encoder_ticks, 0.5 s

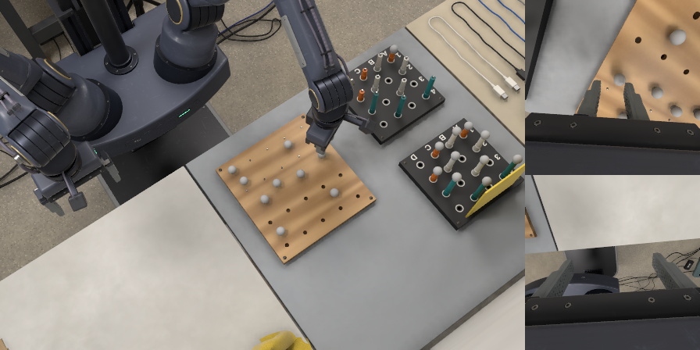R joints -11 4 4 94 -20 87 16, 385 -225 1059, 0 0 -100, 0 -100 0, 110. L joints 1 30 -3 93 -22 59 34, 490 268 868, -1 0 -100, 43 -90 -1, 32. Torso joints 430. Base. Camera 939 -141 2063, -36 19 -92, 56 83 -5
1927,2095,2092,3119,1824,3040,2234,110,2064,2384,2019,3104,1793,2715,2433,32,430,0,0,2048

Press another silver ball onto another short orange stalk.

1928,2095,2092,3119,1824,3040,2234,110,2055,2401,2020,3105,1793,2698,2448,32,430,0,0,2048
